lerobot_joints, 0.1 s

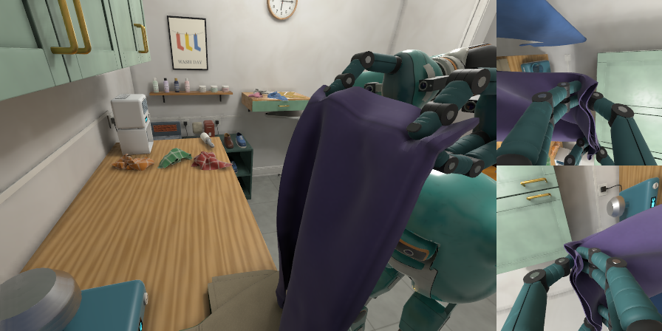R joints 163 37 -78 79 53 -99 -95, 572 15 1383, 97 -20 -16, -12 18 -98, 0, tips 0 -11 145, 12 4 147, -12 3 146. L joints 148 72 -62 101 -114 78 49, 587 137 1369, 96 -17 -23, 21 -14 97, 0, tips 0 11 146, 12 -5 148, -12 -3 146. Torso joints 371. Base. Camera 817 233 1433, -42 -79 -44, -89 45 3
{"right_j1.pos": 163.3, "right_j2.pos": 36.8, "right_j3.pos": -78.0, "right_j4.pos": 79.4, "right_j5.pos": 52.7, "right_j6.pos": -99.1, "right_j7.pos": -95.0, "right_grip.pos": 0, "right_thumb_x.pos": 0.0, "right_thumb_y.pos": -10.9, "right_thumb_z.pos": 145.4, "right_index_x.pos": 11.5, "right_index_y.pos": 3.5, "right_index_z.pos": 146.7, "right_middle_x.pos": -11.5, "right_middle_y.pos": 3.5, "right_middle_z.pos": 145.9, "left_j1.pos": 148.1, "left_j2.pos": 72.0, "left_j3.pos": -62.1, "left_j4.pos": 100.8, "left_j5.pos": -113.9, "left_j6.pos": 78.0, "left_j7.pos": 49.0, "left_grip.pos": 0, "left_thumb_x.pos": 0.0, "left_thumb_y.pos": 11.1, "left_thumb_z.pos": 146.4, "left_index_x.pos": 11.5, "left_index_y.pos": -4.7, "left_index_z.pos": 147.8, "left_middle_x.pos": -11.5, "left_middle_y.pos": -3.1, "left_middle_z.pos": 146.1, "t1.pos": 370.9, "forward.pos": 0.0, "left.pos": 0.0, "turn_left.pos": 0.0}

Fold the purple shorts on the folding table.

{"right_j1.pos": 163.7, "right_j2.pos": 36.7, "right_j3.pos": -78.3, "right_j4.pos": 78.5, "right_j5.pos": 51.5, "right_j6.pos": -98.2, "right_j7.pos": -95.4, "right_grip.pos": 0, "right_thumb_x.pos": 0.0, "right_thumb_y.pos": 17.2, "right_thumb_z.pos": 128.8, "right_index_x.pos": 11.5, "right_index_y.pos": -18.5, "right_index_z.pos": 133.7, "right_middle_x.pos": -11.5, "right_middle_y.pos": -16.6, "right_middle_z.pos": 134.2, "left_j1.pos": 148.8, "left_j2.pos": 70.9, "left_j3.pos": -62.1, "left_j4.pos": 98.4, "left_j5.pos": -115.5, "left_j6.pos": 76.8, "left_j7.pos": 45.7, "left_grip.pos": 0, "left_thumb_x.pos": 0.0, "left_thumb_y.pos": -19.8, "left_thumb_z.pos": 127.8, "left_index_x.pos": 11.5, "left_index_y.pos": 20.2, "left_index_z.pos": 133.9, "left_middle_x.pos": -11.5, "left_middle_y.pos": 17.2, "left_middle_z.pos": 134.5, "t1.pos": 371.1, "forward.pos": 0.2, "left.pos": 0.0, "turn_left.pos": 0.0}
